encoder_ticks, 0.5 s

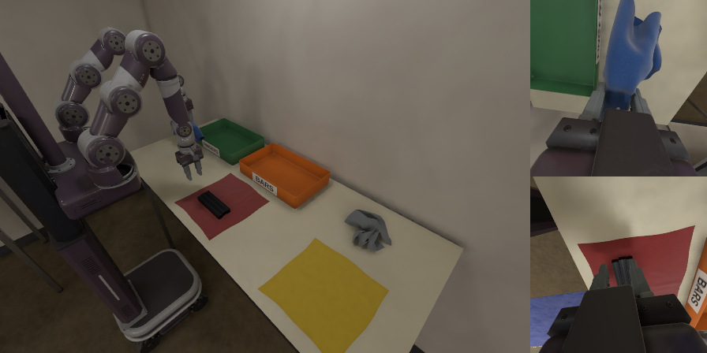R joints 0 40 -8 145 -165 -3 75, 328 -184 115, 0 1 -100, 100 0 0, 38. L joints -5 40 2 98 0 40 -85, 497 150 175, 0 0 -100, -100 0 0, 47. Torso joints 805. Base. Camera -20 -1009 760, 53 58 -62, 72 -69 -3
2044,2500,1954,3700,174,2013,2902,38,1989,2501,2076,3159,2049,2502,1080,47,805,0,0,2048

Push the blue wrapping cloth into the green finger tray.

2045,2502,1953,3699,171,2012,2905,38,1989,2502,2075,3157,2049,2504,1080,41,805,3,-3,2048
